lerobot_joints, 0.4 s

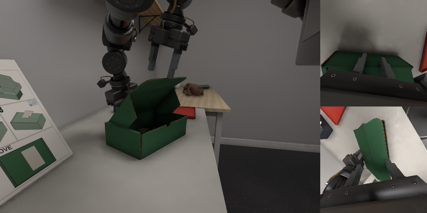R joints 117 -13 -110 94 -69 10 117, 489 62 1041, 27 -4 -96, -95 17 -28, 68. L joints 87 4 -112 55 -59 20 -44, 628 52 865, -2 -24 -97, -18 -95 24, 40. Torso joints 758. Base. Camera 225 539 1052, 47 -85 -22, -87 -49 1
{"right_j1.pos": 117.0, "right_j2.pos": -13.2, "right_j3.pos": -110.2, "right_j4.pos": 94.3, "right_j5.pos": -69.0, "right_j6.pos": 10.1, "right_j7.pos": 116.5, "right_grip.pos": 62, "left_j1.pos": 87.2, "left_j2.pos": 3.6, "left_j3.pos": -112.3, "left_j4.pos": 54.7, "left_j5.pos": -58.7, "left_j6.pos": 19.6, "left_j7.pos": -43.9, "left_grip.pos": 37, "t1.pos": 758.4, "forward.pos": 0.0, "left.pos": 0.0, "turn_left.pos": 0.0}

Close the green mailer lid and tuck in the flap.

{"right_j1.pos": 112.9, "right_j2.pos": -15.2, "right_j3.pos": -113.1, "right_j4.pos": 96.0, "right_j5.pos": -67.9, "right_j6.pos": 3.1, "right_j7.pos": 120.1, "right_grip.pos": 60, "left_j1.pos": 87.3, "left_j2.pos": 3.7, "left_j3.pos": -112.1, "left_j4.pos": 55.1, "left_j5.pos": -59.0, "left_j6.pos": 19.7, "left_j7.pos": -43.7, "left_grip.pos": 37, "t1.pos": 757.8, "forward.pos": 0.0, "left.pos": 0.0, "turn_left.pos": 0.0}
